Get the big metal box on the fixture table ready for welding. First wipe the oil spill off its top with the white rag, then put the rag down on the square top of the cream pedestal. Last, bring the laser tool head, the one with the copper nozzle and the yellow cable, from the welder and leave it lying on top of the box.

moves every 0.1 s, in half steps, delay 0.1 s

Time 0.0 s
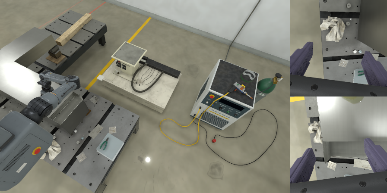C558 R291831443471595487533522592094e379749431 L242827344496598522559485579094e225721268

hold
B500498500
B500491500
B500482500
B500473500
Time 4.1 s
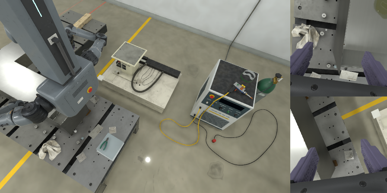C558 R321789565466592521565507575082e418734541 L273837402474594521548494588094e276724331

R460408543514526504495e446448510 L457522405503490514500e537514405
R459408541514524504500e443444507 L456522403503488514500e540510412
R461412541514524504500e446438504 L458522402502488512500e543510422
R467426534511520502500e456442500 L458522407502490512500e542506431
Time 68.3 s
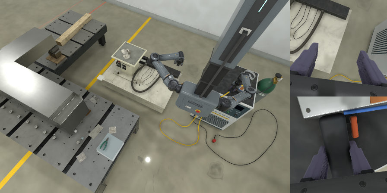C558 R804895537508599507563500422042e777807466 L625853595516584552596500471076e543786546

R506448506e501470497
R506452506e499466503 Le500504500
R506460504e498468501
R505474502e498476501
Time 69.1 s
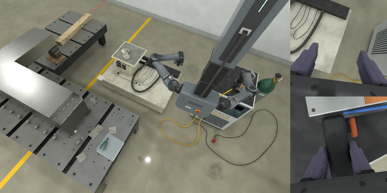C558 R805885538509599508563500422042e777799465 L625853595516584552596500471076e543787546

R503490503
hold
hold
hold
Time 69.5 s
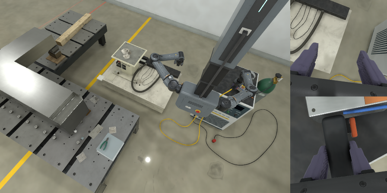C558 R805885538509599507563500422042e777799466 L625853595516584552596500471076e543787546

hold
hold
hold
hold
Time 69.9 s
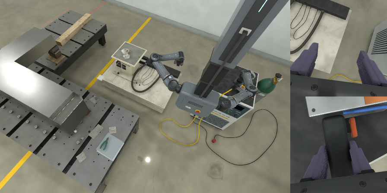C558 R805885538509599507563500422042e777799466 L625853595516584552596500471076e543787546

hold
hold
R505480502
R506470504
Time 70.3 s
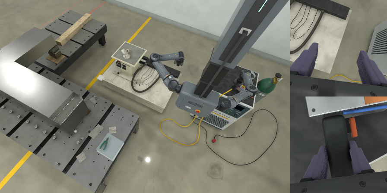C558 R805885538509599507563500422042e777799466 L625853595516584552596500471076e543787546

R508464506e498478501
R508466504e496474506
R506468504e496474501
R506470504e496478501
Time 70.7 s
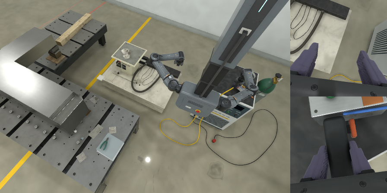C558 R806880539510599507563500422042e777796466 L625853595516584553596500471076e543787546

R505476502e497486503
Re499496503
hold
hold
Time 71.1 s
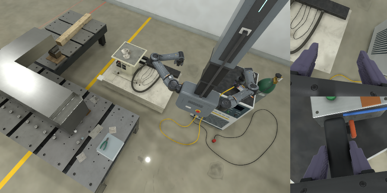C558 R806877539509599507563500422042e776793467 L625853595516584553596500471076e543787546

hold
hold
R505488502
R507488502
